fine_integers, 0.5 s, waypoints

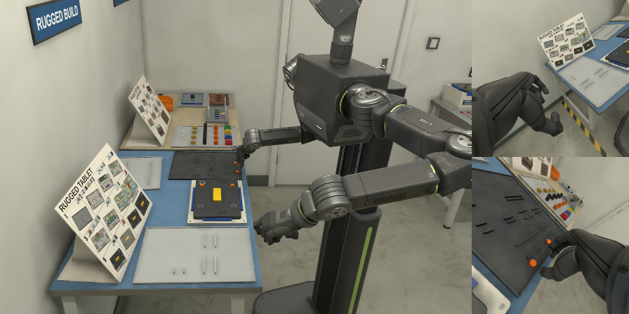R 199 -428 55, 5 -6 -100, -9 -99 6, 26, tips 13 20 105, 20 59 105, 5 58 106, -8 34 55, -18 33 50. L 401 374 307, -13 -28 -95, -91 42 0, 26, tips 13 -13 90, 13 -66 92, 6 -36 62, -8 -34 55, -18 -32 50. Base. Camera 729 1010 875, -30 -84 -46, -95 32 3
19948,-42787,5498,30784,-1430,756,2591,1271,1996,10451,1975,5859,10546,504,5834,10550,-818,3392,5526,-1821,3300,4972,40069,37384,30660,15364,-24181,2448,2563,1285,-1289,9016,1329,-6582,9180,564,-3644,6206,-819,-3421,5535,-1788,-3247,4986,0,0,0

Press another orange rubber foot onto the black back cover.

21098,-43005,3489,30785,-1426,757,2610,1255,2045,10462,1951,5875,10577,509,5837,10572,-822,3437,5496,-1762,3316,4922,40055,37384,30664,15365,-24186,2446,2535,1281,-1285,9014,1350,-6509,9179,565,-3645,6216,-825,-3475,5467,-1815,-3324,4938,-11,7,2
